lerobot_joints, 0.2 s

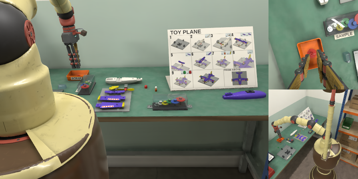R joints -4 63 14 43 -5 62 -68, 835 34 86, -2 -8 -100, -96 28 0, 21. Torso joints 292. Camera -452 -251 525, 90 -2 -43, -4 -100 -4
{"j1.pos": -3.8, "j2.pos": 62.6, "j3.pos": 14.2, "j4.pos": 42.8, "j5.pos": -4.8, "j6.pos": 61.6, "j7.pos": -67.7, "grip.pos": 16, "t1.pos": 292.4}

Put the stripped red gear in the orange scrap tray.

{"j1.pos": -6.7, "j2.pos": 62.9, "j3.pos": 13.4, "j4.pos": 42.6, "j5.pos": -13.5, "j6.pos": 67.2, "j7.pos": -61.2, "grip.pos": 29, "t1.pos": 292.3}
